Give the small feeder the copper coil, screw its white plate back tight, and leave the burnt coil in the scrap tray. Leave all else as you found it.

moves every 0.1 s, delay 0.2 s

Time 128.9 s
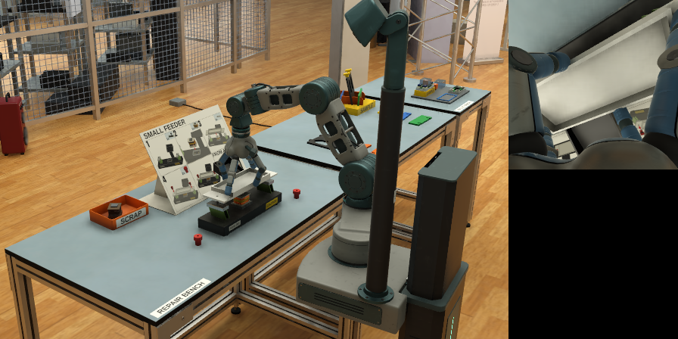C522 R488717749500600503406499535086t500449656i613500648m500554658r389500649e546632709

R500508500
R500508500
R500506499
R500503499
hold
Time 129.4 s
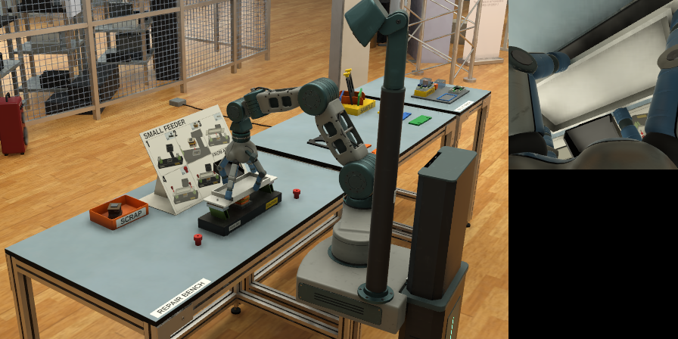C522 R488721749500600503406499535086t500449656i613500648m500554658r389500649e545633710

hold
R500501500t500530491i496500503m500452481r501500501
Rt500510498i499500501m500482497
Rt500499500i499500500m500501500r501500500
Rt500497500i501500500m500503500
Rt500496500m500505500
Rt500484501i505500496m500514500r494500495
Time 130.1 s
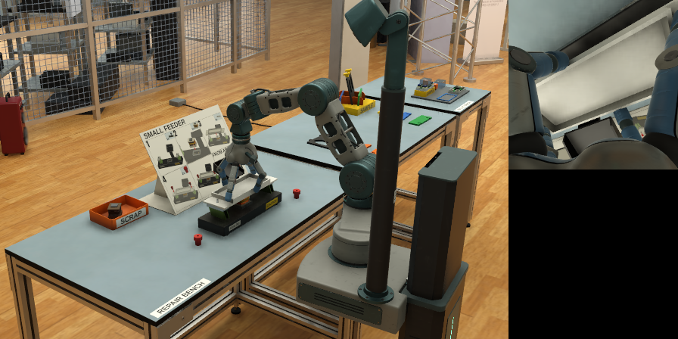C522 R488722749500600504406499535091t500447656i614500647m500557658r388500648e545633709

Rt500484501
Rt500490501i506500495m500507500r487500489
Rt500498500i506500495r493500494
Ri505500495m500499500r495500495
R500497501i504500496m500499500
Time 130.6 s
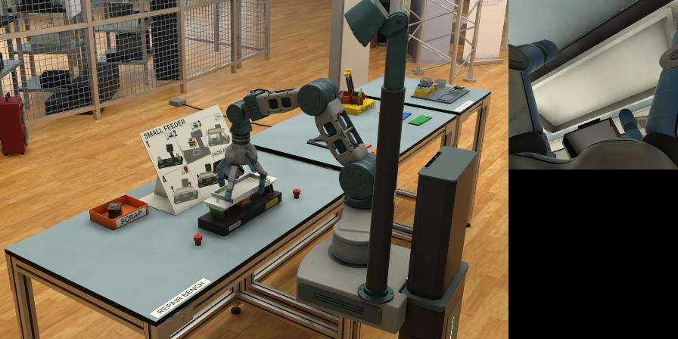C522 R488722749500600503406499535118t500432658i620500642m500569658r378500640e545633710

R500486501r499500499
R502474501500497500500
R510465506500487500500
R519463514499475499500
R532472524499467499500
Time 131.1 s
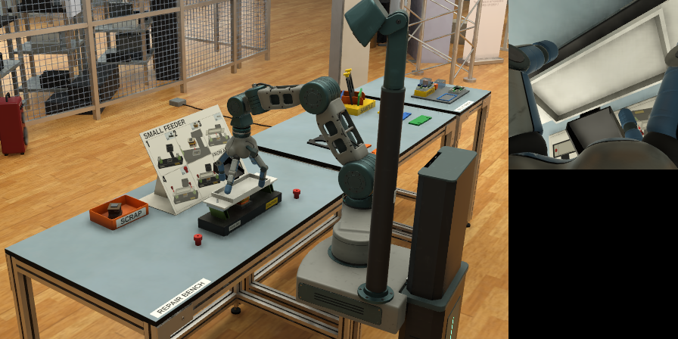C522 R490712750500600503404499528117t500432657i624500638m500568658r376500638e548631708

R539486531499463499500
R544496534498463499500e522504513
R543501533498464499500e521507514
R537505528499469500500
R528507521500477500500
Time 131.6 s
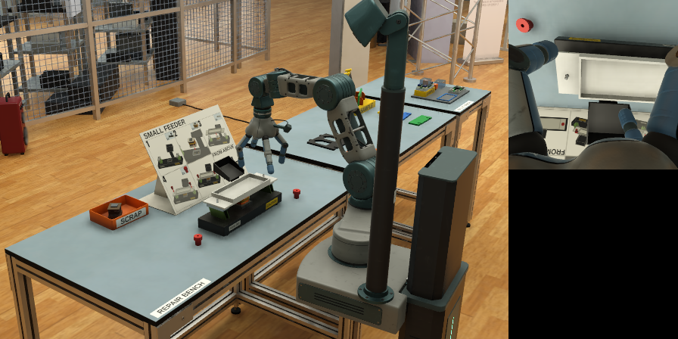C522 R510705765500600500407500464117t500432657i624500638m500568658r376500638e559631713

R515506511500487500500
hold
R500500500
hold
hold
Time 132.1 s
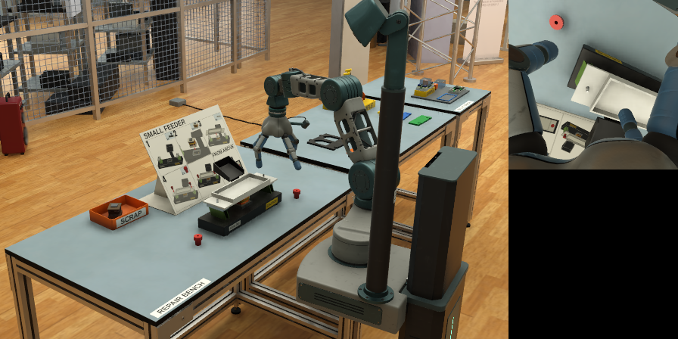C522 R517707771499600499417499444117t500432657i624500638m500568658r376500638e563632716

Rt500499500i499500501m500501500r501500501
Rt500492502i492500507m500507501r508500507
Rt500483502i481500514m500516502r519500514
Rt500479500i474500517m500522500r526500517
Rt500483498i477500513m500519498r523500513
Ri485500507m500511498r515500507
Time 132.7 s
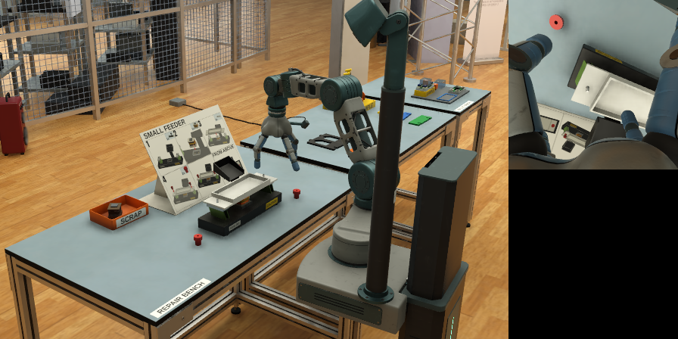C522 R517707771499600500417499444147t500416659i608500650m500582659r392500650e562632716

hold
hold
hold
R508509506500493500500t500512500i488500500m500488500r512500500
R517518513500485500500i488500500r513500500
R523522517500481500500t500511500i489500500m500489500r512500500
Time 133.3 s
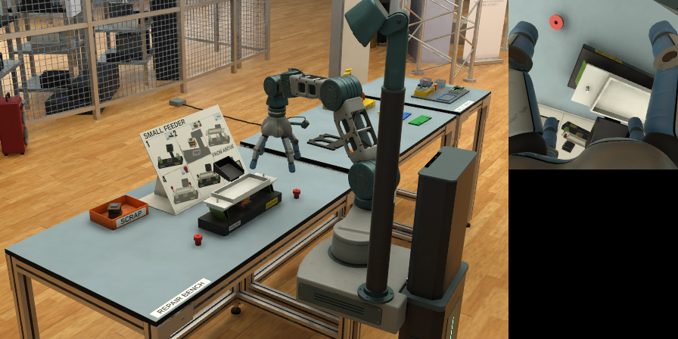C522 R517707771499600500417499443160t500407657i593500657m500593657r407500657e563632716

R523521518500481500500t500511500i489500500m500489500r511500500
R522521517501481500500t500512500i489500500m500489500r512500500
R522522517501481500500t500511500i489500500m500489500r511500500
R521525515501480500500t500511500i489500500m500489500r511500500
R517526513500481500500t500511500i489500500m500489500r511500500
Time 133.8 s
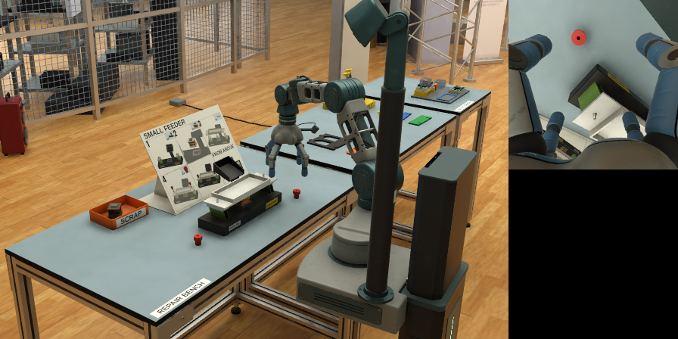C522 R529719780500600499441499419127t500428658i574500658m500574658r427500658e567636722

R513527509500482500500t500511500i489500500m500489500r511500500
R510525507501485500500t500511500i489500500m500489500r511500500
R506515504501491500500t500512500i489500500m500489500r512500500
R501505501t500512500i488500500m500489500r512500500
Rt500512500i488500500m500488500r512500500
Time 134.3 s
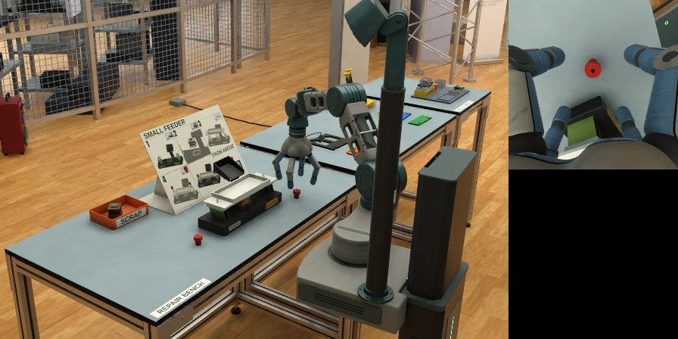C522 R536732786500600499470499405095t500445658i559500658m500559658r442500658e568641727

Rt500513500i488500500m500488500r512500500
Rt500513500i487500500m500487500r513500500
Rt500511500i487500500m500487500r513500500
Rt500506500i487500500m500487500r511500500
Rt500503500i494500500m500494500r506500500
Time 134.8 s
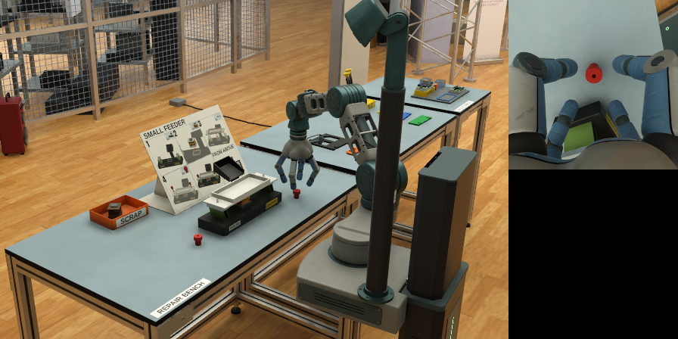C522 R536732786500600500471500404058t500465658i541500658m500541658r460500658e568641727

R500502500t500502499i498500499m500497499r502500499
R500511500t500501500i498500500m500498500r502500500
R500520499i498500500m500498500
R500522499m500498500
R500518500r501500500
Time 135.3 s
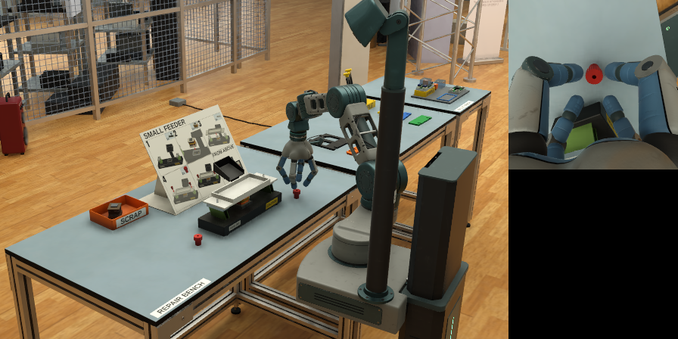C522 R536735786500600500471500404043t500470657i532500658m500532658r468500658e568643728

R500509500
hold
hold
Rt500508500i492500500m500492500r508500500
Rt500513500i487500500m500487500r513500500
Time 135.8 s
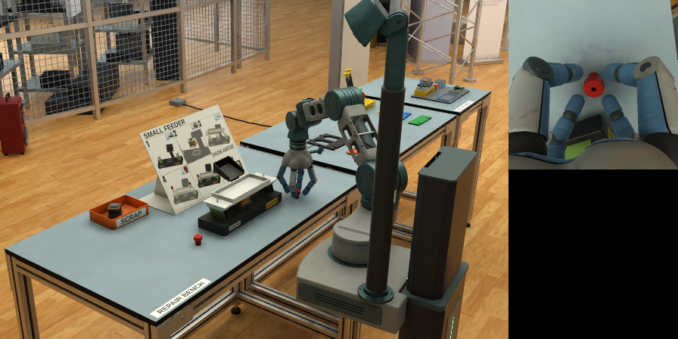C522 R536741786500600500471500404042t500470658i531500658m500531658r469500658e567644729

Rt500512500i487500500m500487500r513500500
Rt500507497i490500496m500490496r510500496
Rt500519488i472500482m500471482r528500482
Rt500530479i457500465m500456465r542500466
R500498500t500523485i465500475m500464475r534500476
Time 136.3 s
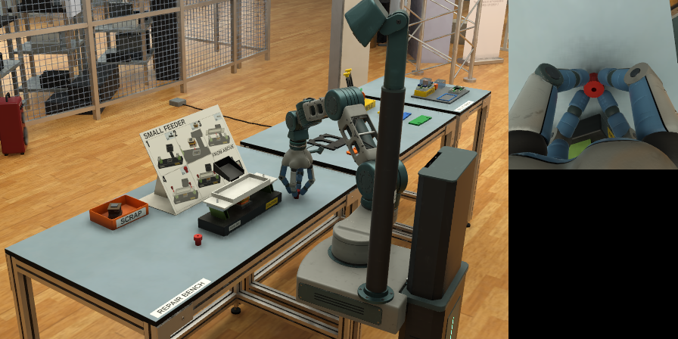C522 R536741786500600500471500404022t500480658i521500658m500521658r480500658e567644729

R499487500500499500500t500526484i461500471m500460470r538500472e503498496
R496475499500497500500t500526483i460500469m500459468r539500470e503494493
R489465496500492500500e499490491
R479461493500486500500i459500469e493488490
R473459492500483500500t500530479i455500462m500454461r544500463e490490491
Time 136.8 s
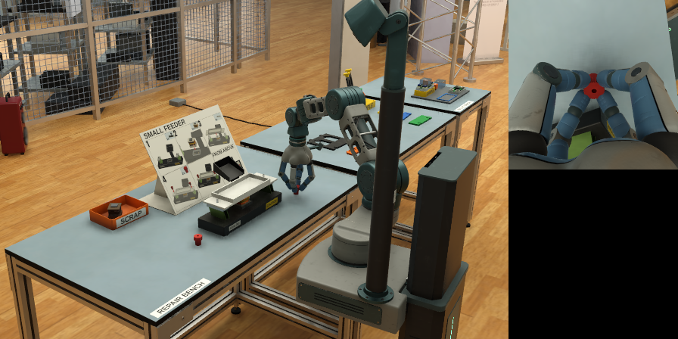C522 R536734785500600500474500404019t500482656i519500657m500520657r481500656e568642726

R472461491500482499500t500533476i452500456m500451455r547500457
R471464490499482500500t500536472i449500449m500448448r550500450
R467468489499482500500
R463474488500482500500
R462483488500483500500t500535473
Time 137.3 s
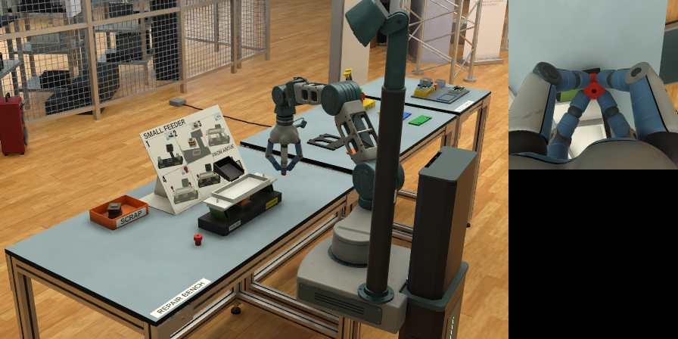C522 R521714781500600500505500400018t500482655i519500656m500520657r482500656e561637722

R471498491500488500500
R483510495500493500500t500531478i453500458m500452456r546500459
R494510498t500527483i458500467m500457465r541500468
Rt500526484i460500469m500458467r539500470
R500500500
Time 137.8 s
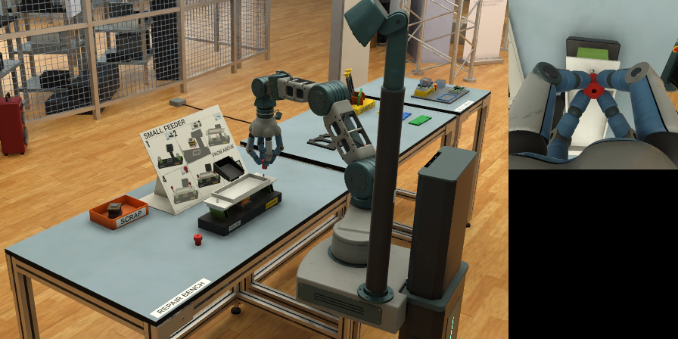C522 R507711776500600500527500404019t500482655i519500657m500520657r482500656e554638722

hold
hold
R500502500500496500500
R500505499500489500500
R500508499500487500500
R500509499500490500500t500527482i457500465m500456463r542500466
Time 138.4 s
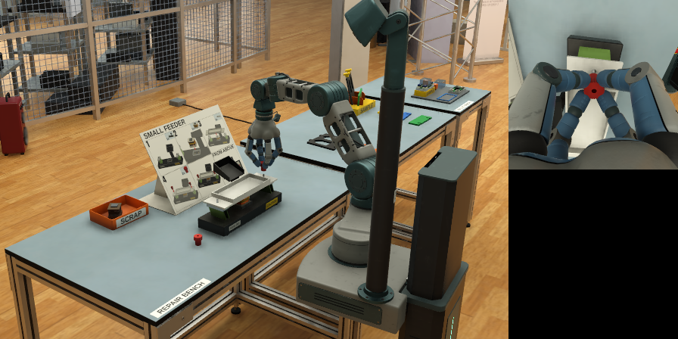C522 R507712776500600500531500405019t500482656i519500657m500520657r482500656e554638722

R501509500500495500500t500531479i453500459m500452457r545500460
R501509500t500526483i458500467m500457465r540500468
R500507500t500525484i459500468m500458466r539500469
hold
Rt500526484r539500470
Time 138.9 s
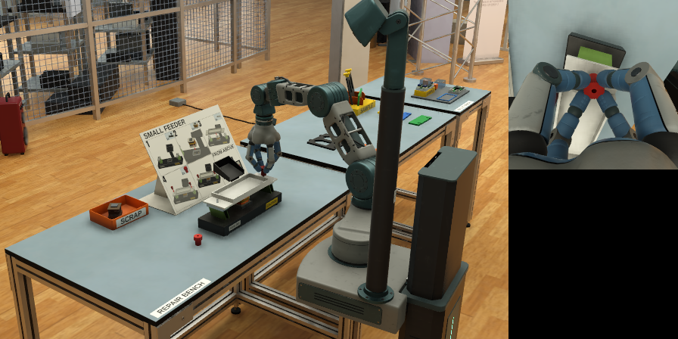C522 R507716776500600500543500410019t500482656i519500657m500520657r482500656e554639722

Rt500530481i455500462m500455461r543500464
Rt500533477i452500456m500451455r547500457
Rt500536473i449500449m500449448r550500451
hold
R500500499500502500500
R500500499500504500500
R500500499500511500500
R500500499500530500500e500501500
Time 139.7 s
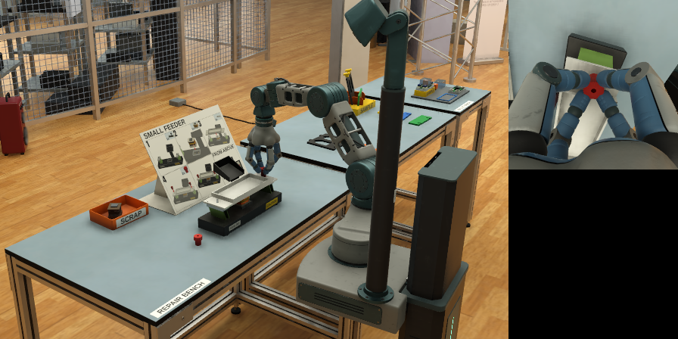C522 R507717776500600500541500409018t500482656i519500656m500519656r482500656e553639722

R500500499500549500500
R500500499500559500500
R500500499500561500500
R500500498500560500500e500498499
R500500498500560500500
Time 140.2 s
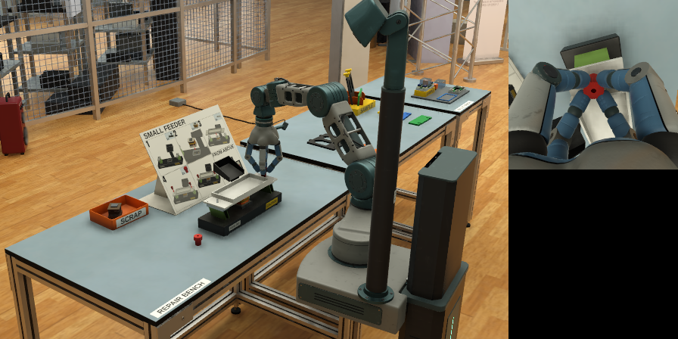C522 R507717776500600500469500405018t500482656i519500656m500519656r482500656e553638722

R500500498500560500500
R500500498499560500500
R500500498499559500500
R500500499500559500500e498499500
R499500498500560499500
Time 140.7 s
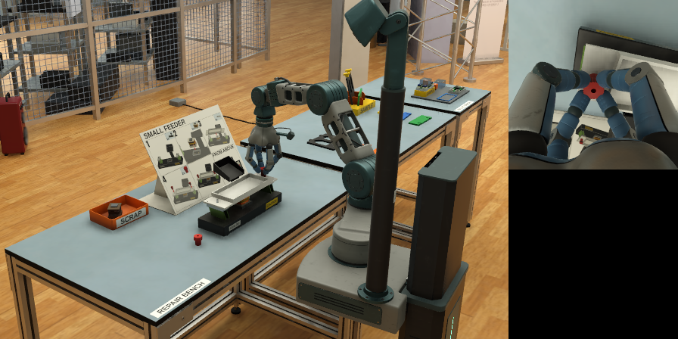C522 R507717776499600500401499484018t500482656i519500656m500519656r482500656e553637722

R499500499499560500500
R499500499499560500500
R499500499500560500500
R499500499500560500500e498498499
R499500499500559500500
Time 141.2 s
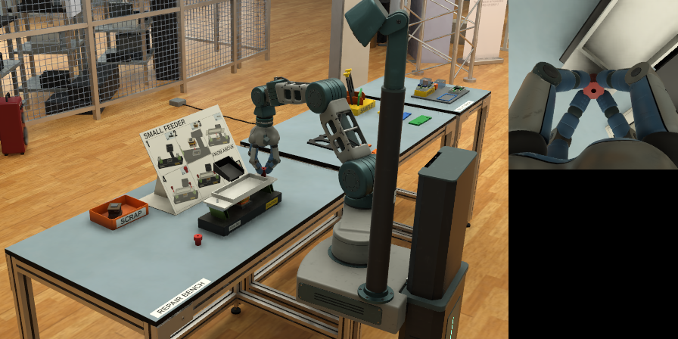C522 R507717776500600500441500581018t500482656i519500656m500519656r482500656e551635721

R500500499500559500500
R500500499499560500500
R500499499499560500500t500535474m501449447r550500450e499499500
R500499499500560500500
R500500499500560500500
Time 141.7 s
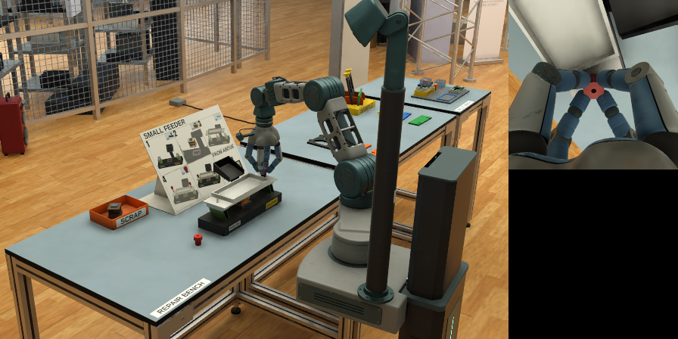C522 R507717776500600500544500590018t500482656i519500656m500519656r482500656e550634721

R500500499500560500500
R500499499500560500500
R500499499500560500500e499498499
R500499499500559501500
R500499499500554501500
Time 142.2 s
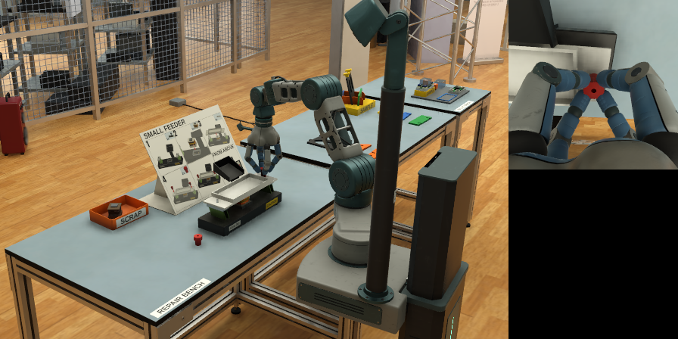C522 R507717776501600500600499501018t500482656i519500656m500519656r482500656e548633720

R500499499500533500500
R500499499500512500500
hold
hold
R500498499500498500500t500526484i459500468m501459467r540500469
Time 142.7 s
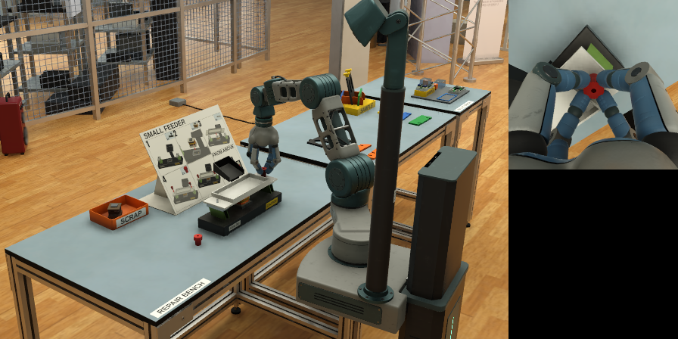C522 R507717776500600500582500442018t500482656i519500656m500519656r482500656e547632720

R500498500500497500500t500508496i486500493m500486493r513500493
R500497500500493500500t500499500i501500500m500501500r499500500
R500496500500487500500t500497500i503500500m500503500r497500500
R500497500500469500500t500495500i505500500m500505500r494500500
R501498500500451500500t500490501i509500500m500509500r490500500
